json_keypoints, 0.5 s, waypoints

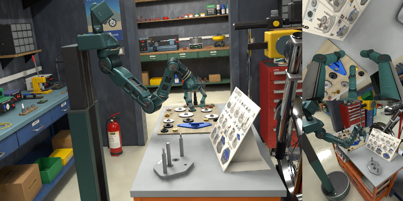R 550 -168 184, 11 -1 -99, -97 -24 -10, 46, tips 0 -31 153, 27 16 153, -27 16 152. Base. Camera 605 -1796 633, -16 96 -24, 99 15 -9
{"arm": {"points": [537.2, -166.3, 303.2, 582.4, -160.1, 187.4, 518.5, -175.7, 180.5], "thumb": [0.0, -31.2, 152.6], "index": [27.3, 15.8, 152.6], "middle": [-27.2, 15.7, 152.3]}, "base": [0.0, 0.0, 0.000]}

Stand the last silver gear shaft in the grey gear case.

{"arm": {"points": [567.4, 19.2, 300.0, 608.4, 43.2, 185.0, 554.5, 5.5, 177.0], "index": [27.6, 15.5, 152.5], "middle": [-27.5, 15.4, 152.2]}}
